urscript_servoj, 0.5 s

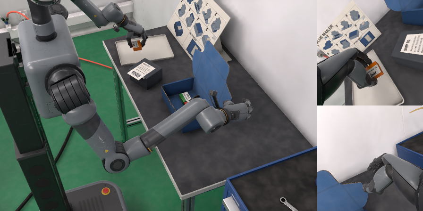R joints 13 14 2 102 38 -52 50, 674 -210 207, 37 80 -48, 90 -43 -2, 46, tips 17 15 123, 26 78 125, 6 78 125, -15 79 121. L joints 63 106 -113 114 8 -8 88, 468 432 103, 0 0 -100, -99 12 0, 37, tips 16 -18 124, 26 -71 125, 6 -71 125, -13 -42 57. Torso joints 765. Base. Camera 51 -1138 1271, 22 67 -70, 94 -33 -2
servoj([0.2275, 0.2416, 0.0428, 1.7853, 0.6637, -0.8994, 0.8706]) # right
rq_move(133) # right
set_thumb([0.017, 0.015, 0.123]) # right
set_index([0.026, 0.078, 0.125]) # right
set_middle([0.006, 0.078, 0.125]) # right
set_ring([-0.015, 0.079, 0.121]) # right
servoj([1.1073, 1.8566, -1.9799, 1.9949, 0.1432, -0.1332, 1.5322]) # left
rq_move(158) # left
set_thumb([0.016, -0.018, 0.124]) # left
set_index([0.026, -0.071, 0.125]) # left
set_middle([0.006, -0.071, 0.125]) # left
set_ring([-0.013, -0.042, 0.057]) # left
set_torso([0.765])
set_base([0.000, 0.000, 0.0000])

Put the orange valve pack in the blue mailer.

servoj([0.2288, 0.2422, 0.0431, 1.7818, 0.6655, -0.8989, 0.8696]) # right
set_thumb([0.017, 0.016, 0.123]) # right
servoj([1.2476, 1.8123, -1.9862, 2.1781, 0.4182, -0.3571, 1.3170]) # left
rq_move(197) # left
set_thumb([0.018, -0.037, 0.119]) # left
set_index([0.025, -0.061, 0.123]) # left
set_middle([0.006, -0.061, 0.122]) # left
set_ring([-0.013, -0.041, 0.058]) # left
set_base([0.000, 0.000, 0.0001])
